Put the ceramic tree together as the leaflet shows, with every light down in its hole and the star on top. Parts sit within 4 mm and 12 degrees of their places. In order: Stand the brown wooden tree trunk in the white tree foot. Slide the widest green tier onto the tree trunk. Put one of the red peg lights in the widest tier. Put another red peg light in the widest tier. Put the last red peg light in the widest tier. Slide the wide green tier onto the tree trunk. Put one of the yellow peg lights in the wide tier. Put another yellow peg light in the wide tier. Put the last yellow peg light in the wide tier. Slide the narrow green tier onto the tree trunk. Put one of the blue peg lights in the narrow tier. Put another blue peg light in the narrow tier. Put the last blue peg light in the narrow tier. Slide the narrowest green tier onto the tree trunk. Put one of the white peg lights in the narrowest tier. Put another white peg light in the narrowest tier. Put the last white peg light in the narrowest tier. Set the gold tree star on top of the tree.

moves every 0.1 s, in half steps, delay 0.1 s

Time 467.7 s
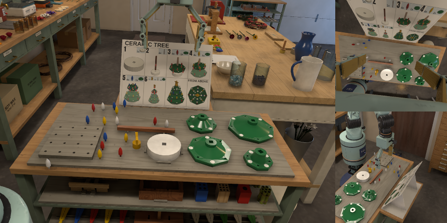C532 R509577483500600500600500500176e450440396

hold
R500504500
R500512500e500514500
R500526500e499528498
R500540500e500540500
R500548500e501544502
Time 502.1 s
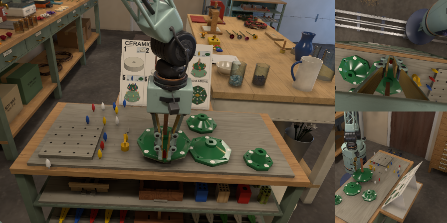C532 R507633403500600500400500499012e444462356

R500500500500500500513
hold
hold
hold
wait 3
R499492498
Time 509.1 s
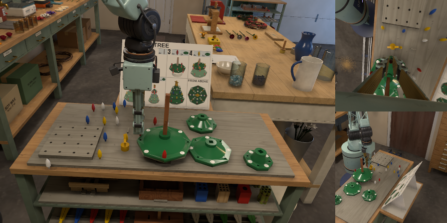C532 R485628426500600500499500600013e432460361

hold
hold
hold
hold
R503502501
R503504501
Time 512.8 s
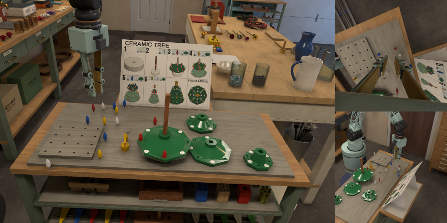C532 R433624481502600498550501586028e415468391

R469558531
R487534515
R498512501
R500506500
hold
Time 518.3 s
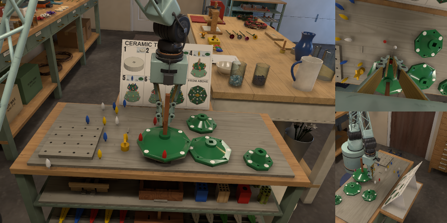C532 R507633449500600500600500501012e450471381

hold
hold
R500500500500500500514
R500500500500500500513
hold
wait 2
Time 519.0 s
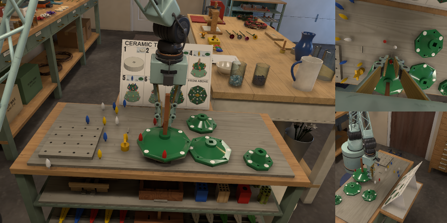C532 R507633449500600500600500501026e450471381

hold
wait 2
R500488500
R500474500
R498454510500506500500
R493444526500516500505
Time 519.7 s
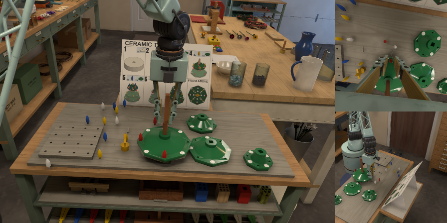C532 R507628450500600500600500499026e448469379

R477460552498534501500
R463488574498548501500
R465530578498548501497
R474554560500540500500
R488554535503524501500
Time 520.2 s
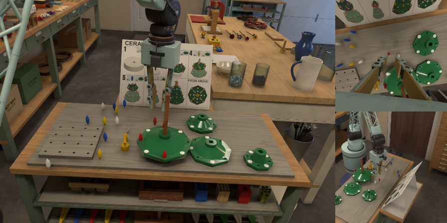C532 R500628466501600498593499463028e446473389

R495534512503510501500
hold
R500504500
R499500498
hold
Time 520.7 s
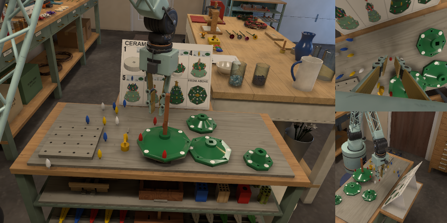C532 R499632467500600499591500459028e447474391

hold
hold
R500522500
R500542500
R501546502
R498532501500500500481
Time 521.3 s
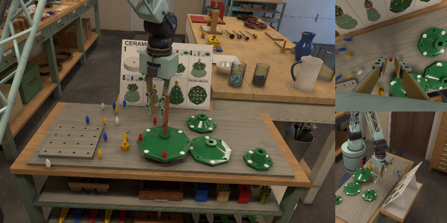C532 R499639467500600499591500459028e450476395

R498516501
R500506500
hold
hold
hold
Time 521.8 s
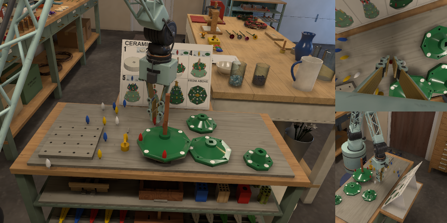C532 R499642467500600499591500459012e450477396

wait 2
R498492501
R500478500
R507446492500506500500
R521420479500518500500
R540410449501540502500
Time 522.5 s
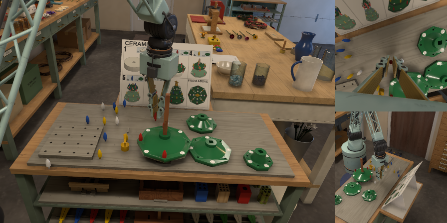C532 R501631465501600500588499453012e447473389

R557420421499560503500
R570444403498574501500
R575470396496582500500
R578488392496584500500
R572494393496580500500
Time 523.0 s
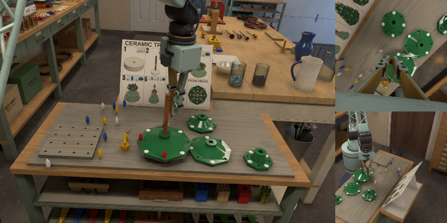C532 R519617441499600502539502408012e450467371

R558506411495566498500
R547522437494550496500
R528542466494528496500
R512554488495510498500
R504548498
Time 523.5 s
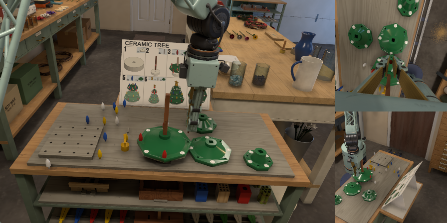C532 R530624426499600500501500400012e457469368

R500530500499500498500
R500512500
R500504500
hold
hold
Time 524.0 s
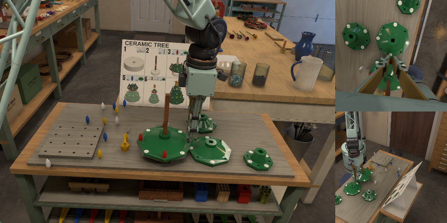C532 R530629426500600500501500400012e458470370

hold
R502502499
R504504498
R504508500
R503510501
R500510500
R499510498
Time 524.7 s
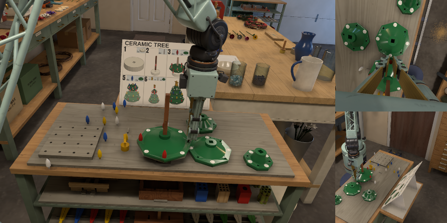C532 R531630426499600500501500400012e460470370

R500510500
R501512502
R500512500
R500512500
hold
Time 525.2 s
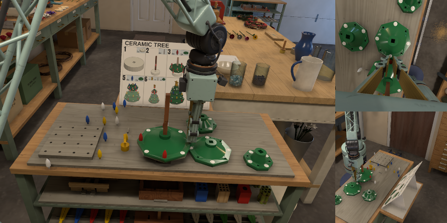C532 R530633426499600500501500400012e461471371

hold
hold
R500502500
hold
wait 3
R500502500500500500514
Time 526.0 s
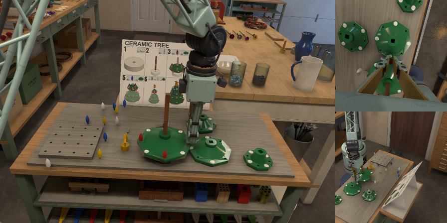C532 R531634426499600500501500400012e461471372

R500502500500500500513
hold
hold
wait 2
R500492500
R504482500
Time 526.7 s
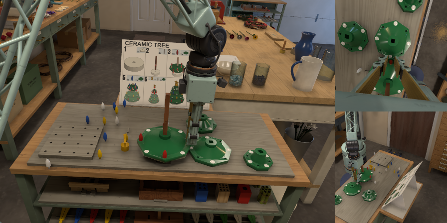C532 R531634426499600500501500400026e461471371

R518464500500494500500
R536454500500486500530
R558462500500476500500
R572482500500472500500
R568510502498476501500
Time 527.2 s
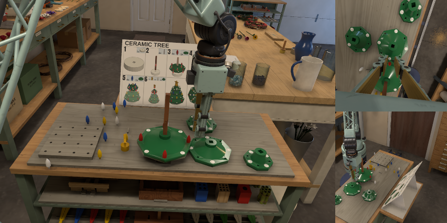C532 R540625427500600500514501401036e464472370

R551528504499482498500
R527532505499490498500
R509522500501496497500
R502512499
hold
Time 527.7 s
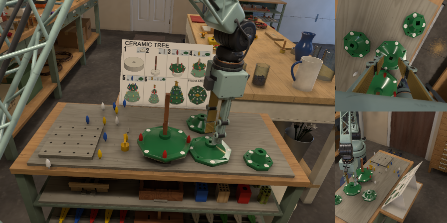C532 R549630427499600500526500403056e471476373

R500500500499500498500
hold
hold
R498516501
R499528503
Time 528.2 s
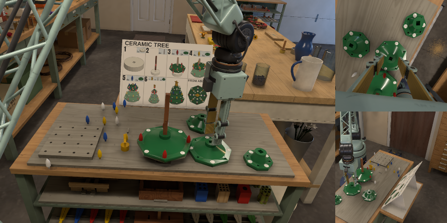C532 R549631427500600500526500403056e471476373

R499530503
R497520499500500500473
R499512498
R501506497
hold
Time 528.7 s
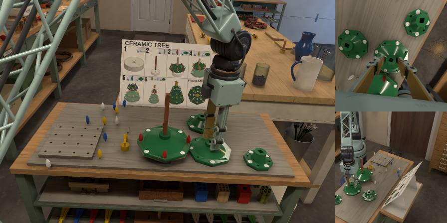C532 R549636427500600499526500403041e473478375

hold
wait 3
R500498500
R501496502
R512496507
R524494513
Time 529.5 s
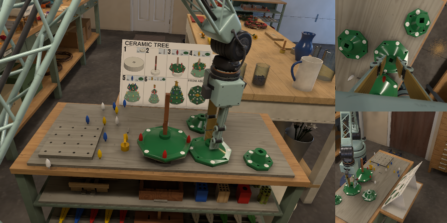C532 R550636428500600500526500403038e474478375

R531494514
R529488513
R518468509
R506442504
R498412501
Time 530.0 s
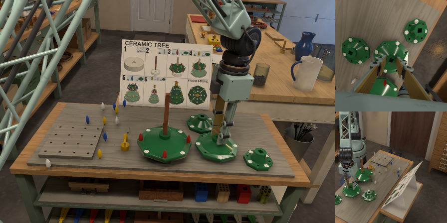C532 R555630431499600499526500403038e475479376

R495396498
R491394491
R485396478500500500500
R463394449
R439388423
